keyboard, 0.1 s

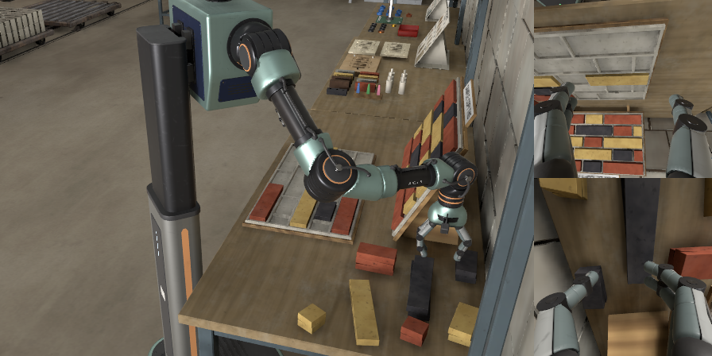R 442 839 1151, -1 100 1, -95 -1 31, 64, tips 0 -44 146, 12 36 147, -12 38 147. L 99 758 1867, 49 85 -21, 39 0 92, 126, tips 0 75 145, 12 -74 147, -12 -74 147. Base. Camera 1791, 0 48 88, 100 0 0

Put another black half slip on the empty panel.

R> d17 f2 w4 x1 thumb 0 2 0 index 0 -2 0 middle 0 -2 0
